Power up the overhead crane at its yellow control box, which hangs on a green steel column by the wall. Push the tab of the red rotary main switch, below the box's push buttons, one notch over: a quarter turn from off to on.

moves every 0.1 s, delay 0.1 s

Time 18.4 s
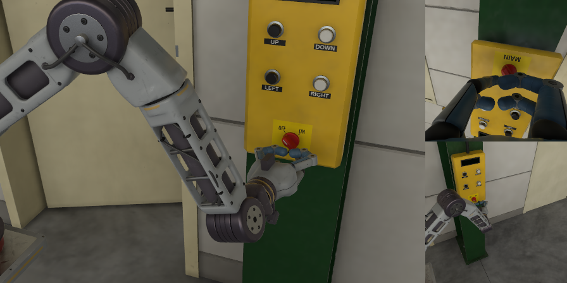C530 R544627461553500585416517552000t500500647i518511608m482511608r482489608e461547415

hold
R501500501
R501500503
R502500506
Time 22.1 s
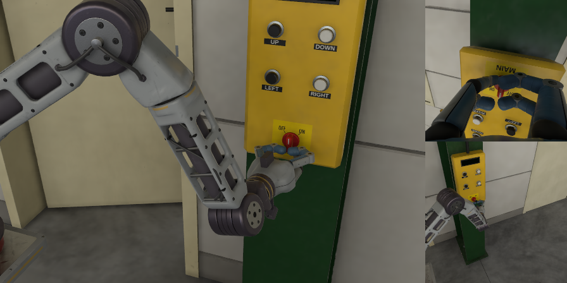C530 R544631469553500585416517552000t500500647i518511608m482511608r482489608e463550420

R498502501
R497502501
R497501501t500502499
R497500501
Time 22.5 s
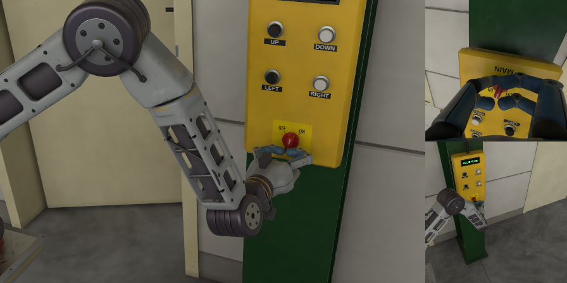C530 R543632470553500585416517552000t500500647i518511608m482511608r482489608e463550420

R497500501
R498501501
hold
R499500500t499503498
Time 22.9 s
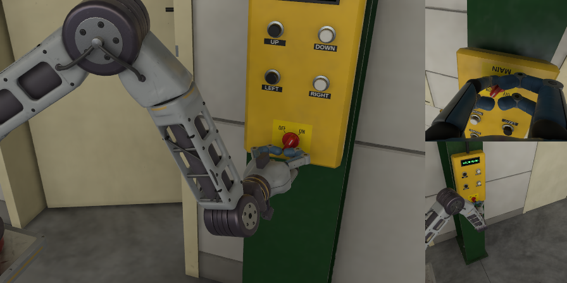C530 R542632470553500585416517552000t500500647i518511608m482511608r482489608e463549420

R499500500
hold
hold
Rt500503499
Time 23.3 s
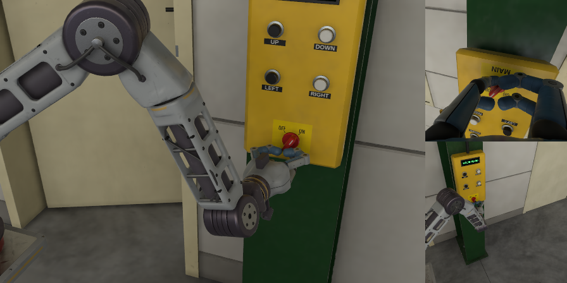C530 R542632470553500585416517552000t500500646i518511608m482511608r482489608e463549420

Rt500501499
Rt500502499
Rt500500499
R499500500t500501499
hold
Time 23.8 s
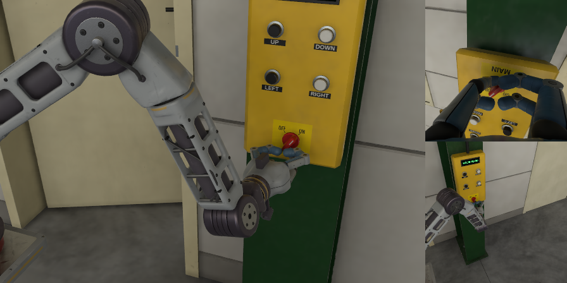C530 R542632470553500585416517552000t500501646i518511608m482511608r482489608e463549420

R498500500t501501500
R498499501t501500500
R498499501t501499500
R498499501
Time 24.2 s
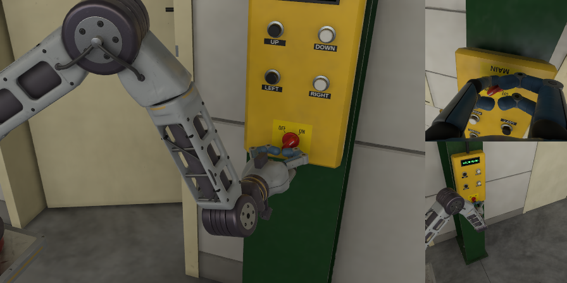C530 R541632471553500585416517552000t501501646i518511608m482511608r482489608e463549420

Rt500499501
Rt499501500
R500500500t499501500
Rt499501500
hold
R501500500
R502502499
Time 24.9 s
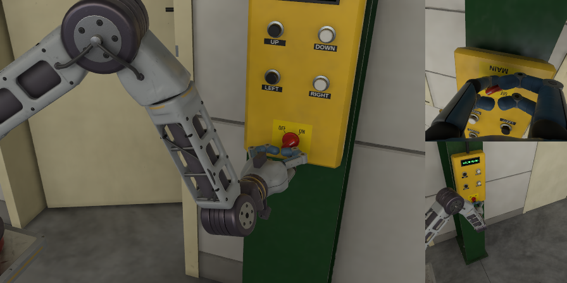C530 R541632471553500585416517552000t500500647i518511608m482511608r482489608e463549420

R502503498
R502504497
R501503496
R500502494
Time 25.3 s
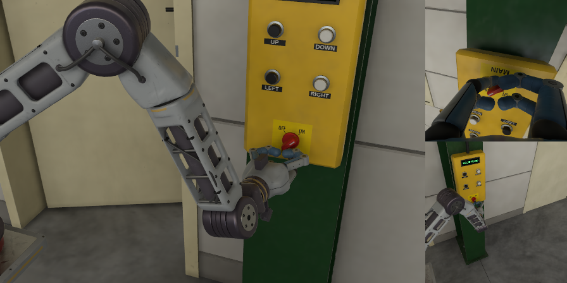C530 R542633470553500585416517552000t500500646i518511608m482511608r482489608e464550420

R499501492
R498501492
R496500488
R494500481
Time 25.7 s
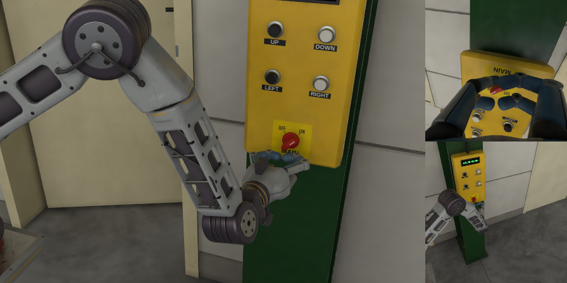C530 R541634467553500585416517552000t500500646i518511608m482511608r482489608e464550418

R492501474
R489502468
R487501463
R486500461
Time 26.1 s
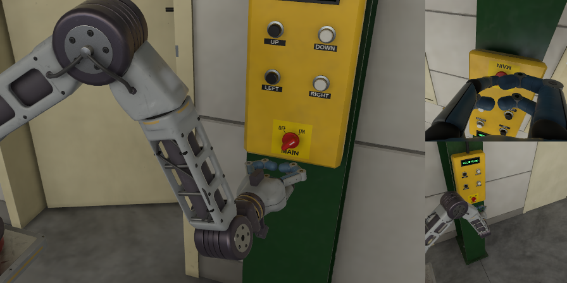C530 R538634456553501585416517552000t500500646i518511608m482511608r482489608e462550411

R486499461
R486499462
R486499465
R488500470
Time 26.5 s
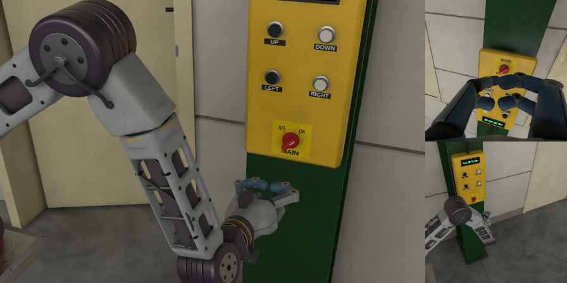C530 R532634440553500585416517552000t500500646i518511608m482511608r482489608e459549399

R491500477
R495500485
R498500492
R499501497
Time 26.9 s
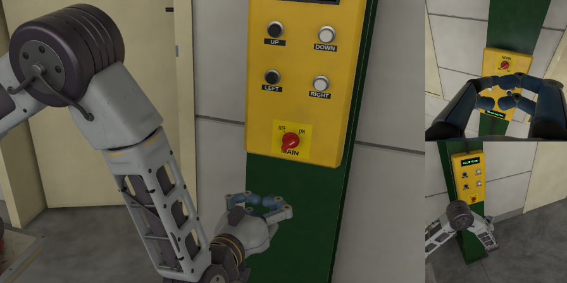C530 R527634429553500585416517552000t500500646i518511608m482511608r482489608e456549393

hold
R500500500
hold
Rt501497502i500500503m500501503r500499503
Rt505480506i500508519m500508519r500492519
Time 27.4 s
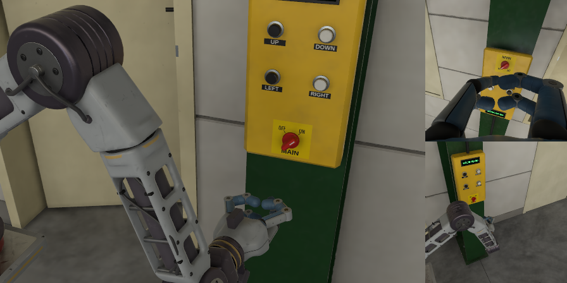C530 R527634428553500585416517552000t500500646i518511608m482511608r482489608e456549392

Rt510456507i500531536m500531536r500469536
Rt514439501i500554535m500554535r500446535
Rt511448496i500551521m500552521r500449521
Rt507465493i500533505
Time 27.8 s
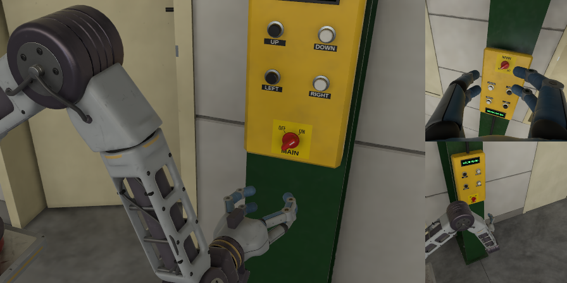C530 R527634429553500585416517552082t511450653i518548647m482548647r482452647e456549392

Rt505484495i500516498m500517498r500484498
hold
hold
hold
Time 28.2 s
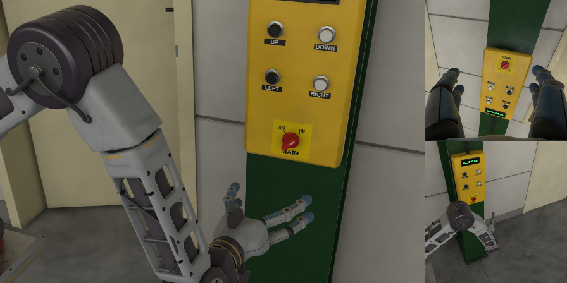C530 R527634429553500585416517552126t518426647i518573647m482573647r482428647e456549392

Rr500499500
hold
hold
hold
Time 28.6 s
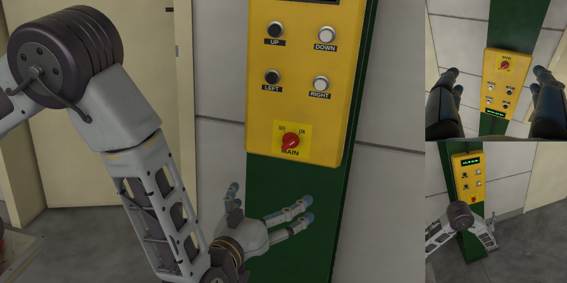C530 R527634429553500585416517552126t518426647i518573647m482574647r482426647e456549392

hold
hold
hold
hold
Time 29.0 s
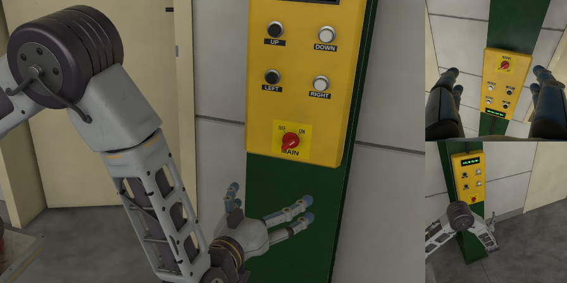C530 R527634429553500585416517552126t518426647i518573647m482574647r482426647e456549392

done
